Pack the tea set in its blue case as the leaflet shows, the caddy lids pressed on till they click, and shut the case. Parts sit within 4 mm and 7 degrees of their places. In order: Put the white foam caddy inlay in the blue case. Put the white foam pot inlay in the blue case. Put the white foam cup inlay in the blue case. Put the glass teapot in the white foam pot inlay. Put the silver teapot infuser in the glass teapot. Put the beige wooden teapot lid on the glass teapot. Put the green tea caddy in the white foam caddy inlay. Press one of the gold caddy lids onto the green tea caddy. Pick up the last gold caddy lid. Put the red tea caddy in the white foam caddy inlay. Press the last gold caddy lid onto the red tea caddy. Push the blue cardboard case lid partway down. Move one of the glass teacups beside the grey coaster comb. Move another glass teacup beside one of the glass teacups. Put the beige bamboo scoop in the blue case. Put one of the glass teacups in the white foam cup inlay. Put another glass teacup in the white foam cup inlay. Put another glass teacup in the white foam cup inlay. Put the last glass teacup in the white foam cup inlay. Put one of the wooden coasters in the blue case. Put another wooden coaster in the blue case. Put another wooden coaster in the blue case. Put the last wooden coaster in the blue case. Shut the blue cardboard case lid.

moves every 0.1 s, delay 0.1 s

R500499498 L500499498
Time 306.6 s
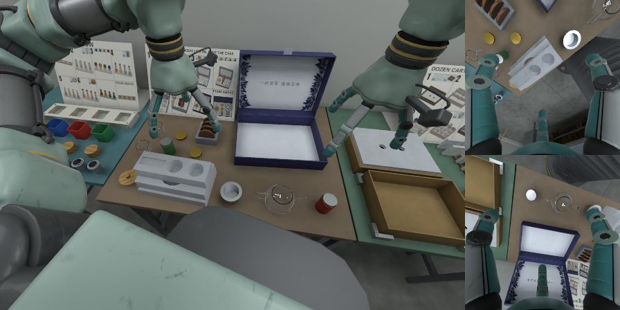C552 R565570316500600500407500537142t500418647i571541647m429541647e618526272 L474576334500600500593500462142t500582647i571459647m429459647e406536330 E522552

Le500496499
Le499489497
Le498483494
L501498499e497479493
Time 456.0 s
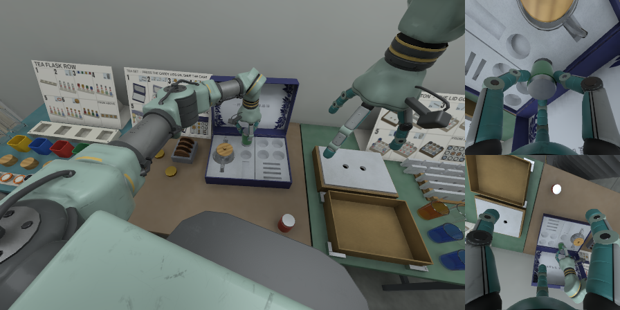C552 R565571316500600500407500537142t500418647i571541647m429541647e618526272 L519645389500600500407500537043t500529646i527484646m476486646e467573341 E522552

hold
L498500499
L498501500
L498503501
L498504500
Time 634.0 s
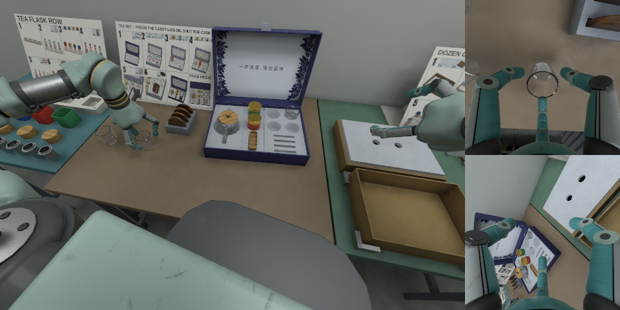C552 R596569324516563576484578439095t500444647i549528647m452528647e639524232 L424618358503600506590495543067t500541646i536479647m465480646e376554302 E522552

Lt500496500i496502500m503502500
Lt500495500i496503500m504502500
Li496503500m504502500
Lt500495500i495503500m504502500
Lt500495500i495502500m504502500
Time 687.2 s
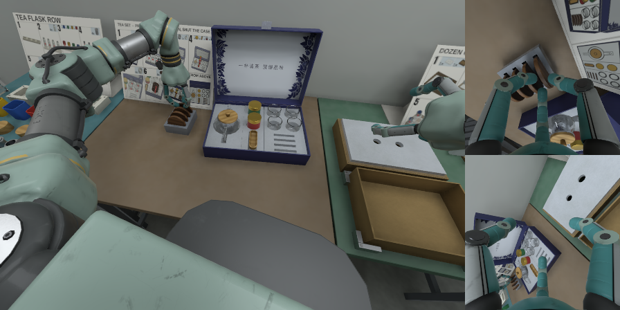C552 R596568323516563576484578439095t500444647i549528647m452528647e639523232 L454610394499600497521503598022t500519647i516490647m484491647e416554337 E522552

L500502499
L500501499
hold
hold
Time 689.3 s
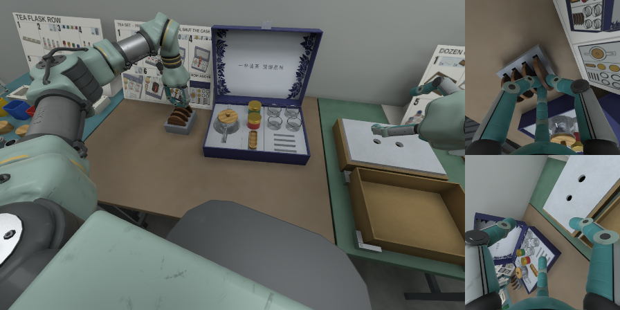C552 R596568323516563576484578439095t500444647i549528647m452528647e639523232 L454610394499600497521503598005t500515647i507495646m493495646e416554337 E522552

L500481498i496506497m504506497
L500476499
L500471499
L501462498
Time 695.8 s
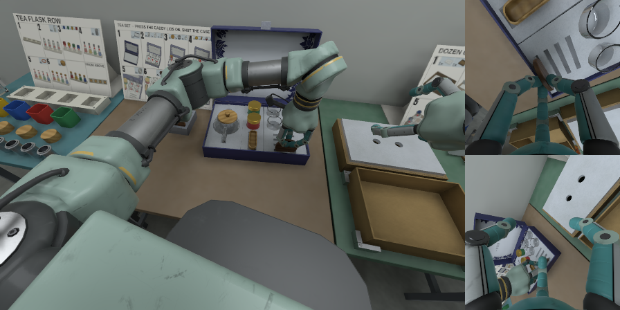C552 R596568323516563576484578439095t500444647i549528647m452528647e638523232 L545606341500600506512494599005t500516647i507496646m493496645e476559342 E522552

L499506500
L498506499
L498506499
L498505499
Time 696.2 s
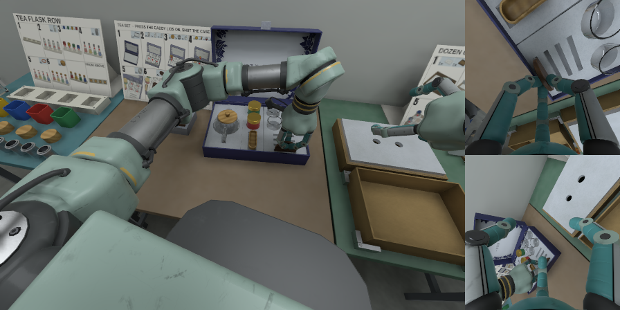C552 R596568323516563576484578439095t500444647i549528647m452528647e638523232 L545609341500600506512494599005t500516647i507496646m493496645e476561342 E522552

L499504499
L499503499
L499499499
hold
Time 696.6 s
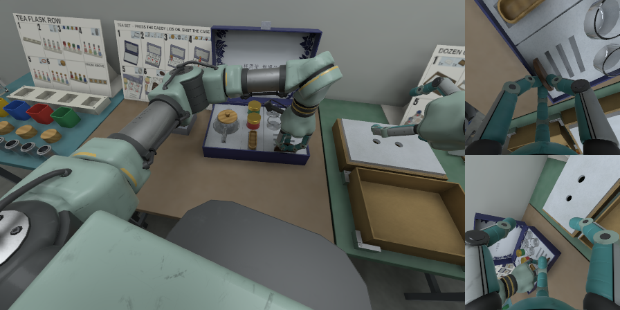C552 R596568323516563576484578439095t500444647i549528647m452528647e638523232 L545611341500600506512494599005t500515647i507496646m493496645e476562342 E522552

Lt500491496m501506499
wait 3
Lm502505498
Lt500496498i499502499m501503499
Lt500501500i501500500m499500500
Lt500502500i502499500m498499500
Lt500502500i503499500m497498500
Lt500503500i504498500m496498500
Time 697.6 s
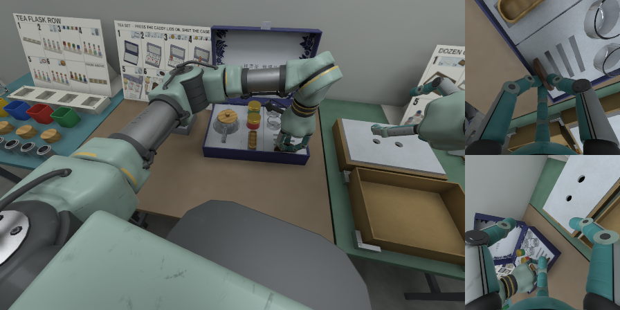C552 R596568323516563576484578439095t500444647i549528647m452528647e638523232 L545610341500600506512494599008t500518647i508496646m492496646e476562342 E522552

Lt500505499i507496500m493496500
L499498500t500503500i507496501m493496501
Lt500499500
Lt500497500
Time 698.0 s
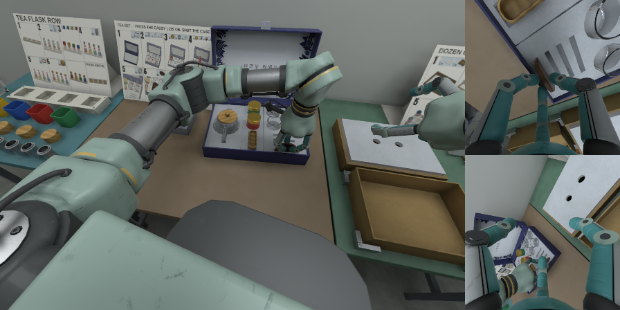C552 R596568323516563576484578439095t500444647i549528647m452528647e638523232 L545611341500600506512494599020t500522646i514492646m486492646e476562342 E522552

hold
hold
L499495499
L499490499
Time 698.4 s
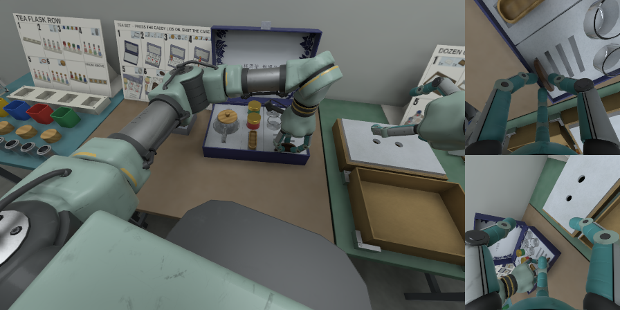C552 R596568323516563576484578439095t500444647i549528647m452528647e638523232 L545610341500600506512494599022t500519647i516491647m484491647e476562342 E522552

L499484499
L498479499
L495476500
L489473503499501500500
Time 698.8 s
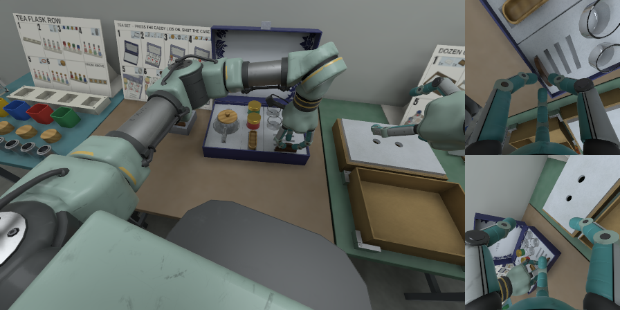C552 R596568323516563576484578439095t500444647i549528647m452528647e638523232 L545605341500600506512494599022t500519647i516491647m484491647e476559342 E522552

L476474508498502500500
L464476513497503500500
L454480516496504500500
L450483517495505501500
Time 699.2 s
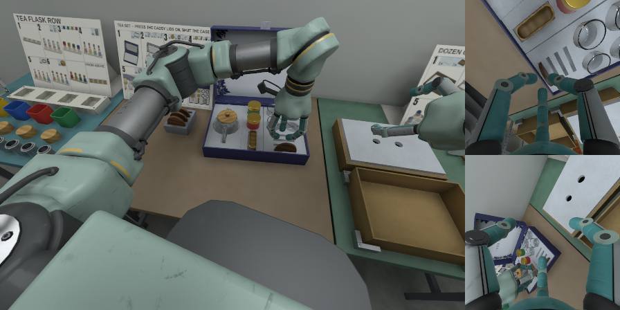C552 R596568323516563576484578439095t500444647i549528647m452528647e638523232 L537597344500600504514496599022t500519647i516491647m484491647e470553344 E522552

L449485517495505501500
L449486517496504501500
L449488518497503500500e457495500
L449491519497502500500
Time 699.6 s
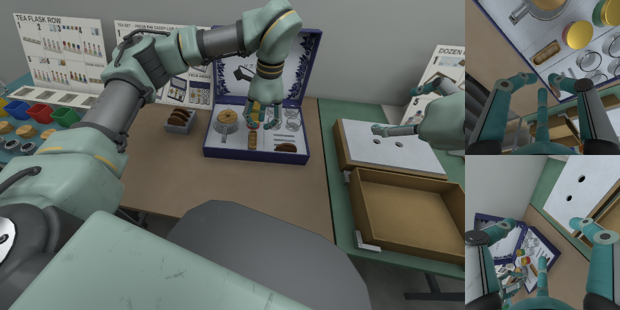C552 R596568323516563576484578439095t500444647i549528647m452528647e638523232 L521593350500600498519502598022t500519647i516491647m484491647e454549345 E522552

L449495521
L449498522
L449499522
L449499522
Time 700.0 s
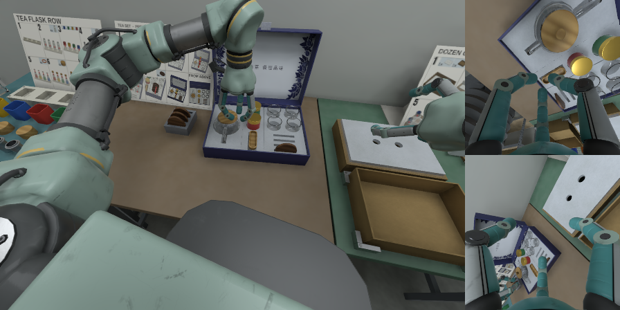C552 R596569323516563576484578439095t500444647i549528647m452528647e638524232 L504592357500600496521504598022t500519647i516491647m484491647e439548344 E522552

L449499522
L449499522
L450499522
L450500522
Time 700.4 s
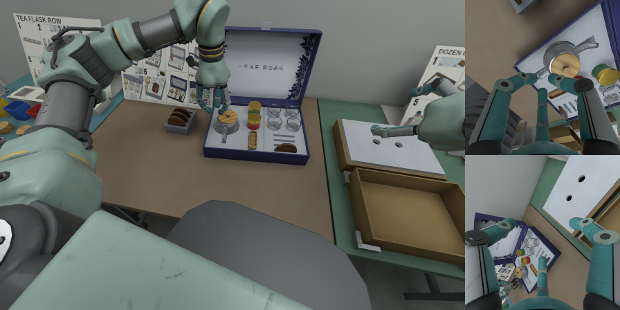C552 R596569323516563576484578439095t500444647i549528647m452528647e638524232 L487592365500600496521504598022t500519647i516491647m484491647e425547341 E522552

L452501524
L453503526
L455506529
L457508531
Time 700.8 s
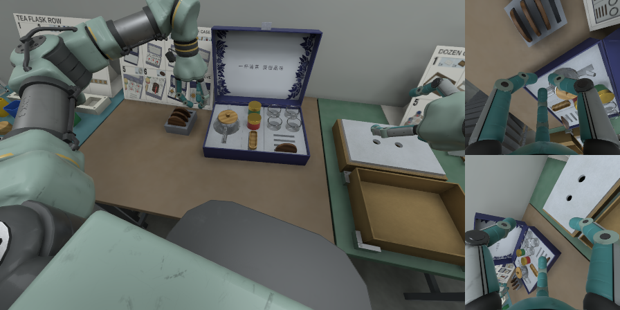C552 R596569323516563576484578439095t500444647i549528647m452528647e639524232 L471593373500600496521504598022t500519647i516491647m484491647e415546337 E522552

L458510531
L460512530
L467518525
L475523518
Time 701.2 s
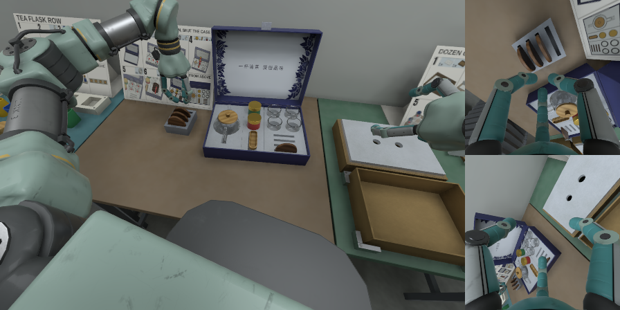C552 R596569323516563576484578439095t500444647i549528647m452528647e639524232 L459596383500600496520504598022t500519647i516491647m484491647e411546334 E522552

L485525510
L493521504
L498513500
L500505499
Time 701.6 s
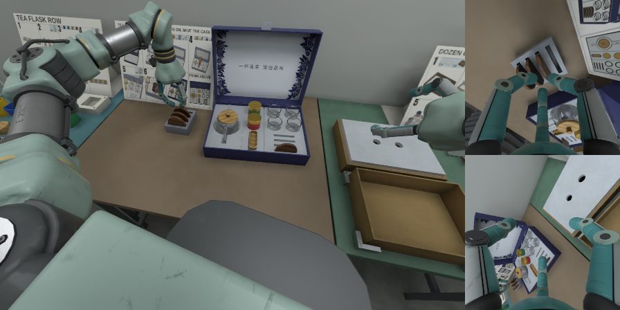C552 R596569323516563576484578439095t500444647i549528647m452528647e639524232 L452605388500600496521504598022t500519647i516491647m484491647e410550334 E522552

hold
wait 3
L501499498
hold
hold
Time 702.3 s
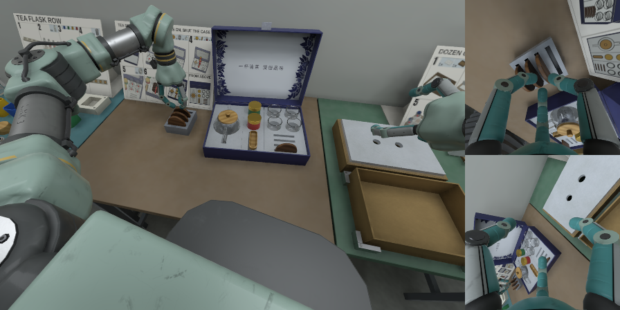C552 R596569323516563576484578439095t500444647i549528647m452528647e639524232 L453606388500600496520504598022t500519647i516491647m484491647e410551334 E522552

L501498499
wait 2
L500500499
L500502500501501501500
L500504501
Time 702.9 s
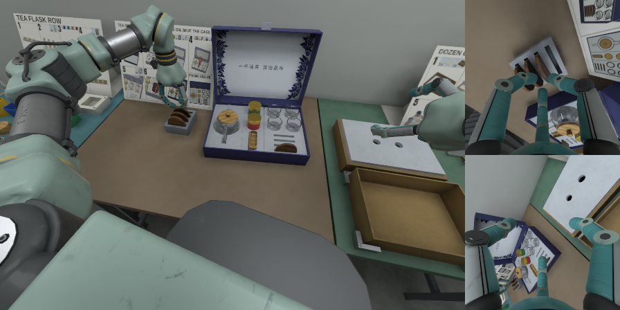C552 R596569323516563576484578439095t500444647i549528647m452528647e639524232 L453606388500600496521504598022t500519647i516491647m484491647e410551334 E522552

L500505500
L500505500
L500505499
L500505499
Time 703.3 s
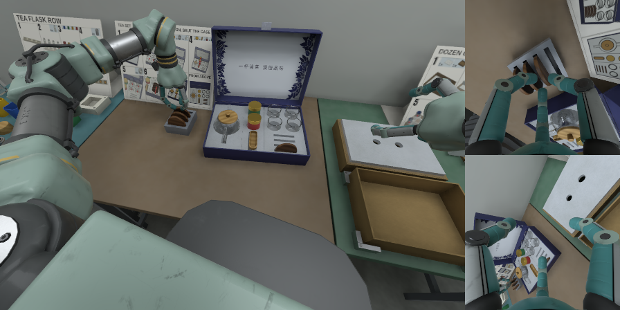C552 R596569323516563576484578439095t500444647i549528647m452528647e639524232 L453608389499600497521503598022t500519647i516491647m484491647e410552334 E522552

L500505499
L500505499
L500504499
L500503498
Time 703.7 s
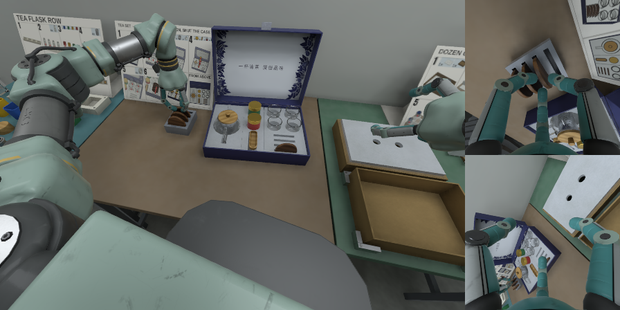C552 R596569323516563576484578439095t500444647i549528647m452528647e639524232 L453610389499600497521503598022t500519647i516491647m484491647e410553334 E522552

L500502498
L500501498
L500500499
hold
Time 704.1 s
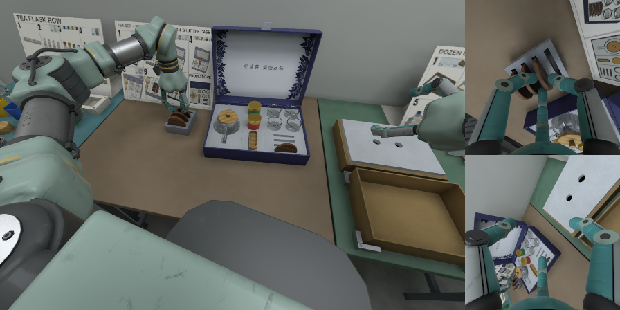C552 R596569323516563576484578439095t500444647i549528647m452528647e639524232 L453611389499600497521503598022t500519647i516491647m484491647e410554334 E522552

L500499499
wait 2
Lt500495500i495502500m505502500
hold
Lt500495500i495503500m505503500
Lt500495500i495503500m505503500
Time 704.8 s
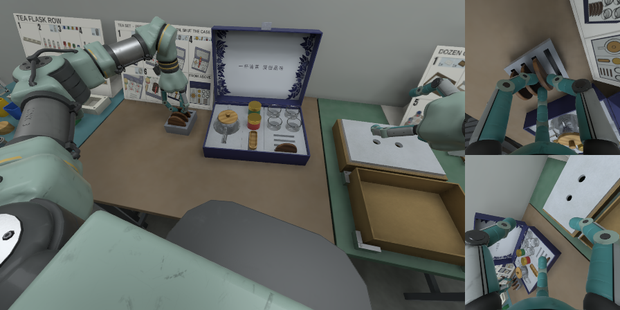C552 R596569323516563576484578439095t500444647i549528647m452528647e639524232 L453612389499600497521503598015t500516647i513492647m487492647e410554334 E522552

Lt500500499i495503500m505503500
Lt500501499i495504499m500501499
L500499499i494505499
Lt500498499i497503498m503503498
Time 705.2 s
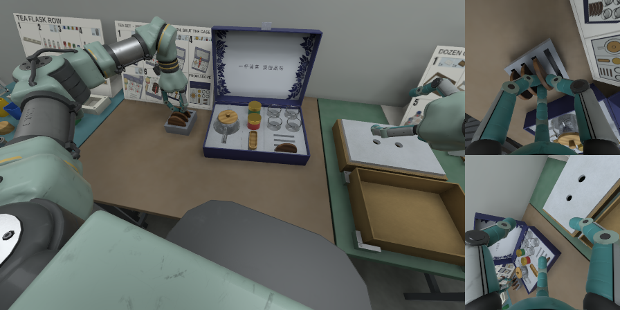C552 R596569323516563576484578439095t500444647i549528647m452528647e639524232 L453612389499600497521503598010t500516647i509494648m491494647e410554334 E522552

Lt500494498i494504496m508505497
Lt500491497i492505494m510506495
Li493505495m508505496
hold
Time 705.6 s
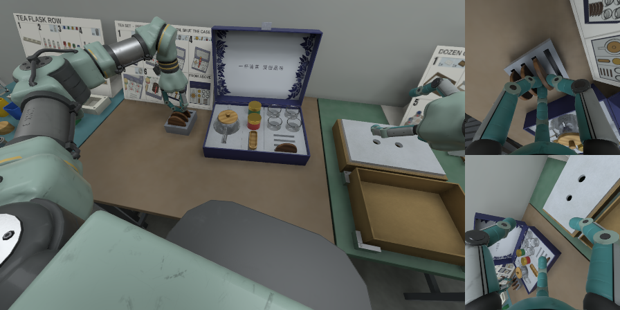C552 R596569323516563576484578439095t500444647i549528647m452528647e639524232 L453612389499600497521503598005t500515647i506495646m493495646e410554334 E522552

Li494505496
L500495499
L500492499
L500488499
L500486499
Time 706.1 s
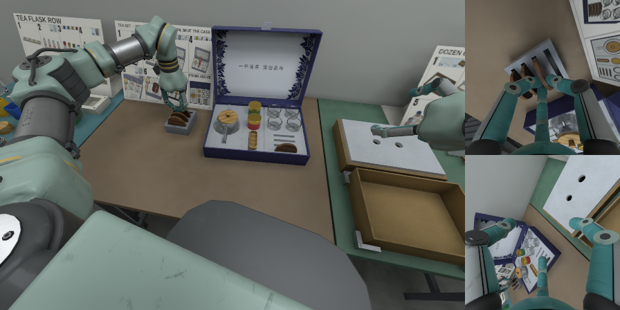C552 R596569323516563576484578439095t500444647i549528647m452528647e639524232 L453611389499600497521503598005t500515647i506495646m493495646e410553334 E522552

L500483499
L500480499
L500474499i495506496
L500468499
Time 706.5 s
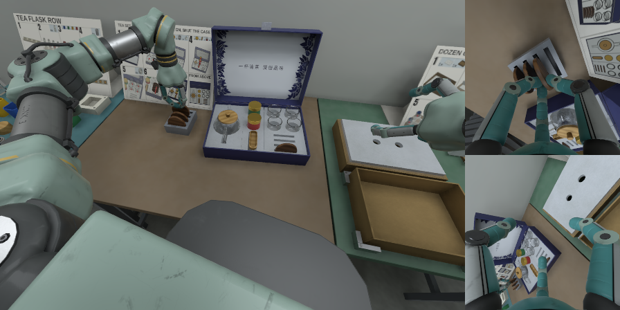C552 R596569323516563576484578439095t500444647i549528647m452528647e639524232 L453606389499600497521503598005t500515647i506495646m493495646e410551334 E522552

L503459497i494505496m507505496
L507453494
L518458485501499500500
L530468477502498500500e508491503
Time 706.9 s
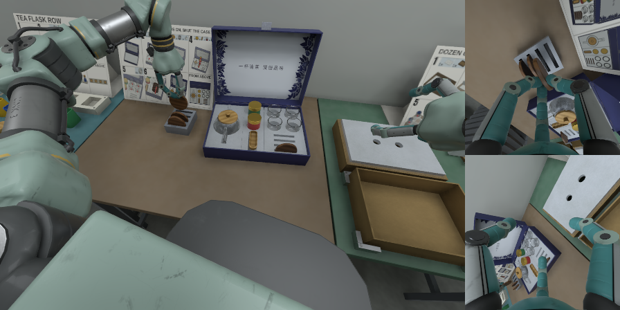C552 R596569323516563576484578439095t500444647i549528647m452528647e639524232 L453594388499600497521503598005t500515647i506495646m493495646e411544334 E522552

L540480470503497500500
L544488466503496499500
L545492465503496499500
L546493465503496499500
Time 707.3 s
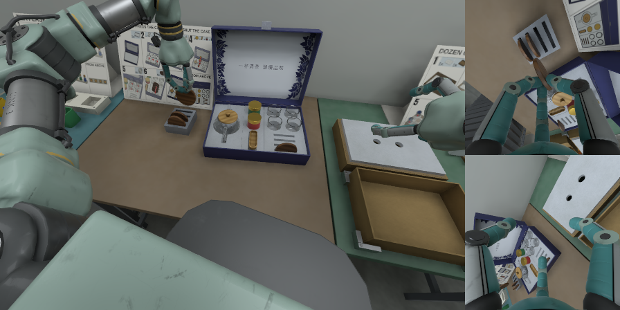C552 R596568323516563576484578439095t500444647i549528647m452528647e639523232 L465585380499600500518500598005t500515647i506495646m493495646e413542335 E522552

L546493466502496499500
L547494467502496499500
L549496470
L551497473501498499500
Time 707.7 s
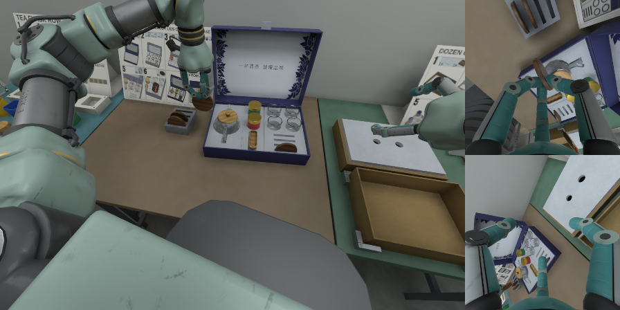C552 R596568323516563576484578439095t500444647i549528647m452528647e639523232 L480584369500600503514497599005t500515647i506495646m493495646e419542338 E522552

L552498477
L553498479
L553498481500500500500
L554498483
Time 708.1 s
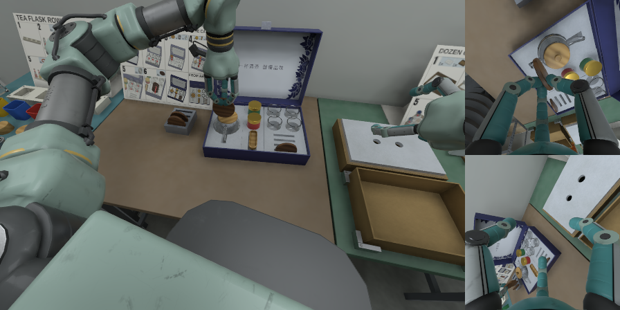C552 R596568323516563576484578439095t500444647i549528647m452528647e638523232 L498583361500600504512496599005t500515647i506495646m493495646e432542342 E522552

L554498483
L555498483e554503504
L555498483
L555499483
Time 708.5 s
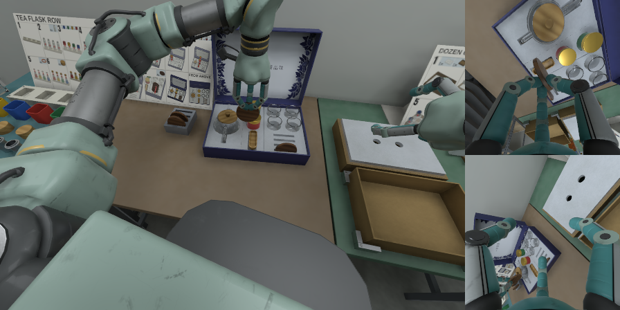C552 R596568323516563576484578439095t500444647i549528647m452528647e638523232 L516583355500600504512496599005t500515647i506495646m493495646e449542344 E522552

L554501483
L552506483
L547516484
L539527486
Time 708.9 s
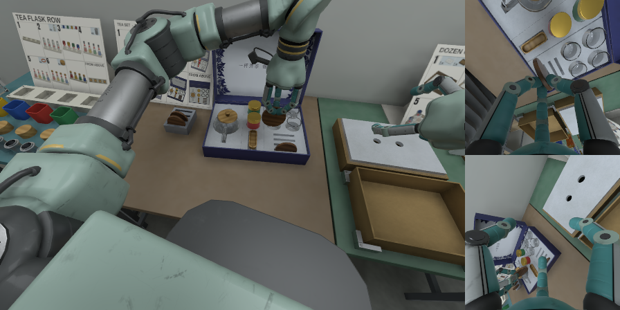C552 R596568323516563576484578439095t500444647i549528647m452528647e638523232 L535583350500600504512496599005t500515647i506495646m493495646e467541343 E522552

L526535490
L514539494
L505534497
L501526497
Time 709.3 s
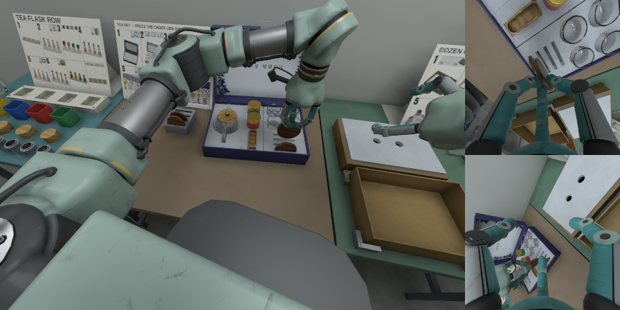C552 R596568323516563576484578439095t500444647i549528647m452528647e638523232 L546594347500600504512496599005t500515647i506495646m493495646e476549342 E522552

L499514498
hold
hold
hold
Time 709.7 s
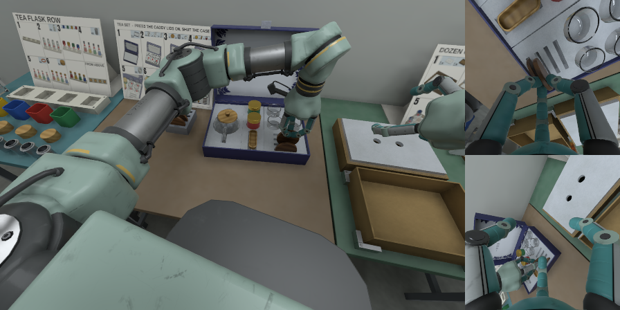C552 R596568323516563576484578439095t500444647i549528647m452528647e638523232 L546601346500600504512496599005t500515647i506495646m493495646e477554342 E522552

hold
hold
L498499500
L497499500
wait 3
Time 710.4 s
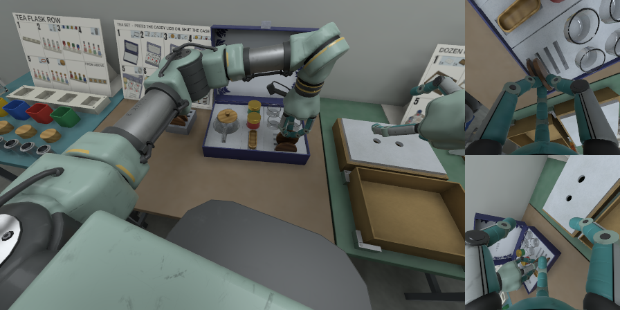C552 R596568323516563576484578439095t500444647i549528647m452528647e638523232 L546601346500600504512496599005t500515647i506495646m493495646e476554342 E522552

hold
L499499500501499500500
L499499501
L499500501
L499501501
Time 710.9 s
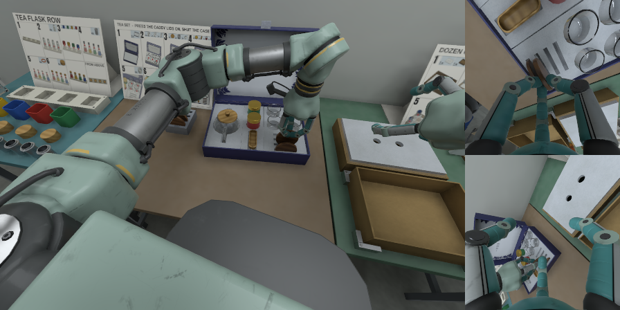C552 R596568323516563576484578439095t500444647i549528647m452528647e638523232 L546601346500600505511495599005t500515647i506495646m493495646e476554342 E522552

L499504500
L499505499
L499506499
L499506499e501510499
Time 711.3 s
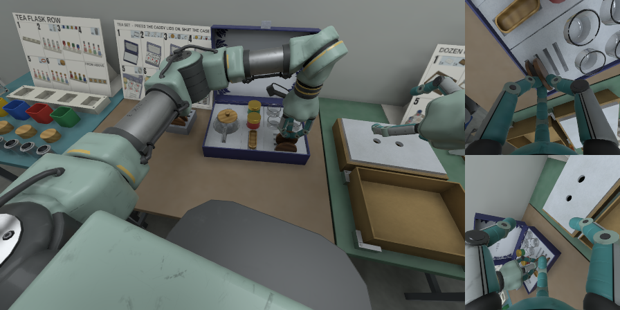C552 R596568323516563576484578439095t500444647i549528647m452528647e638523232 L546603347500600505511495599005t500515647i506495646m493495646e476555342 E522552

L499507499
L499507499
L499506499
L499506500
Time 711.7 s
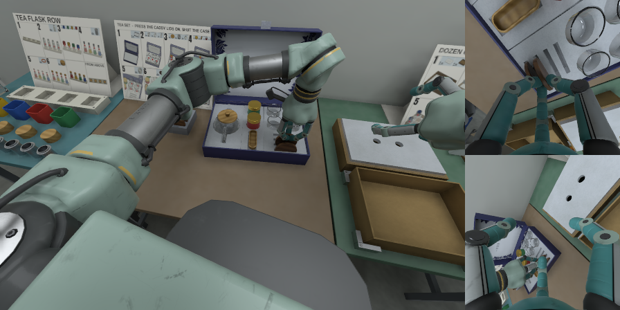C552 R596568323516563576484578439095t500444647i549528647m452528647e638523232 L546605347500600505511495599005t500515647i506495646m493495646e476558342 E522552

L499506500
L499506500
L499506499
L498505499
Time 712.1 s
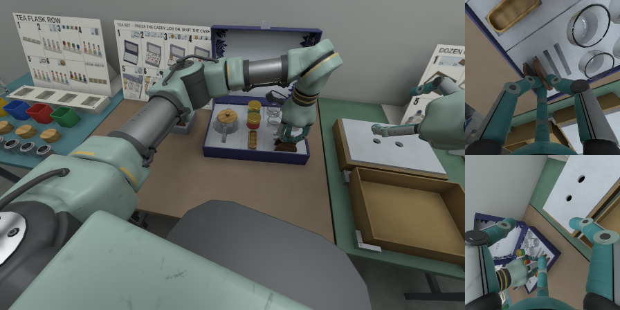C552 R596568323516563576484578439095t500444647i549528647m452528647e638523232 L546608347500600505511495599005t500515647i506495646m494495646e476559342 E522552

L498504499
L498503499
L498503499e500499500
L499499499e501501499
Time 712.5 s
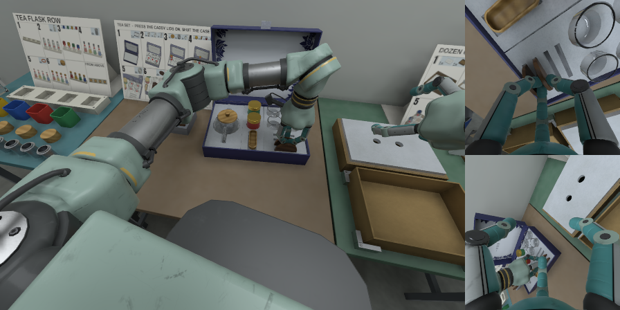C552 R596568323516563576484578439095t500444647i549528647m452528647e638523232 L546610347500600505511495599005t500515647i506495646m494495646e476561342 E522552

hold
hold
hold
hold
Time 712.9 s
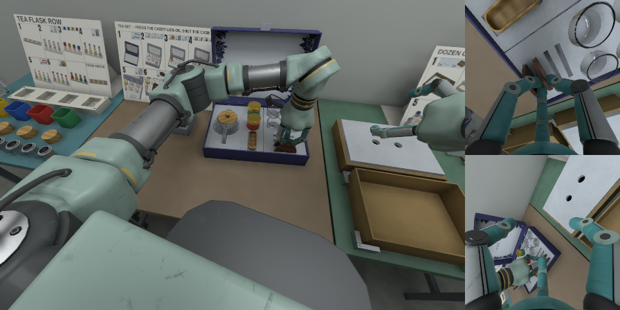C552 R596569323516563576484578439095t500444647i549528647m452528647e638524232 L546611347500600505511495599004t500515647i506496646m494495646e476562342 E522552

hold
Lt500493497i493504496
Lt500497498i497502498m503502498
Lt500501500i501500500m499500500
Lt500502500i502499500m499499500
Lt500502500i503498500m497498500
Lt500503500i503498500m497498500
hold
